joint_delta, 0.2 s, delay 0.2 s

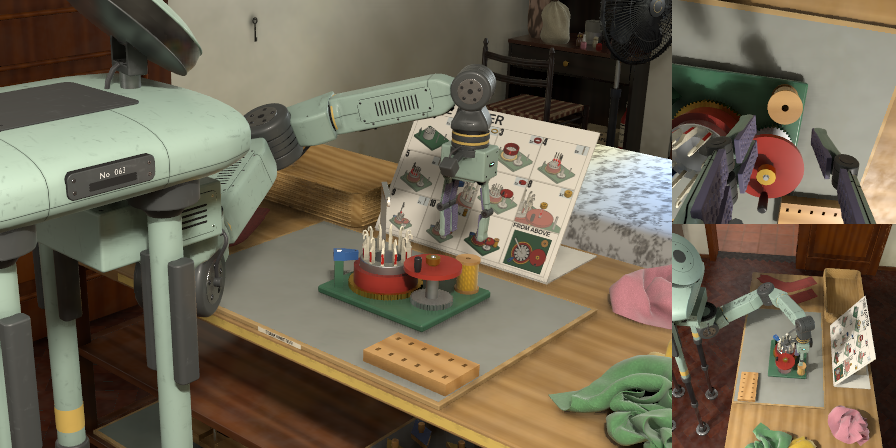R joints -29 110 75 86 71 105 109, 724 -160 150, 0 0 -100, 14 -99 0, 53. Torso joints 581. Base. Camera -648 -1124 763, 69 64 -34, 68 -73 1

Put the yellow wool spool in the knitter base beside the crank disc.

R483554435518432549456507 B500500500
